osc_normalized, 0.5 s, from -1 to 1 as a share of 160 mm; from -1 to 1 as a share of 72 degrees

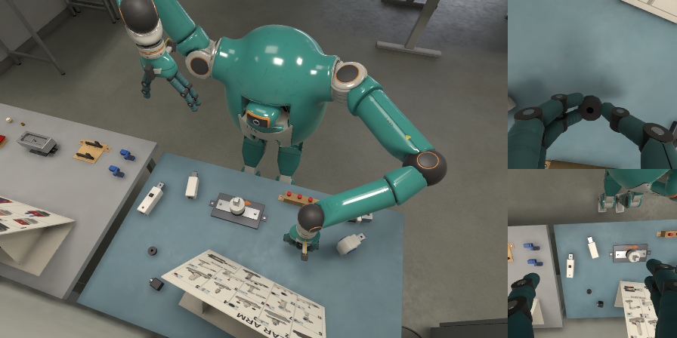R 290 -233 427, 0 0 -100, 0 100 0, 126, tips 0 -75 146, 12 74 147, -12 74 147. L 469 215 56, 1 0 -100, 12 -99 0, 19, tips 0 18 144, 12 -18 146, -12 -19 146. Base. Camera 760 155 967, -50 -16 -85, -28 96 -1

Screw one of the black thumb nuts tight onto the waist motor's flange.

[0.000, 0.000, 0.000, 0.000, 0.000, 0.000, -1.00, 0.000, 0.000, 0.000, 0.000, 0.000, 0.000, 0.000, 0.000, 0.000, -0.310, -0.726, 0.081, 0.004, 0.002, -0.396, 0.93, 0.000, 0.000, 0.000, 0.000, 0.000, 0.000, 0.000, 0.000, 0.000, 0.000, 0.000, 0.000]
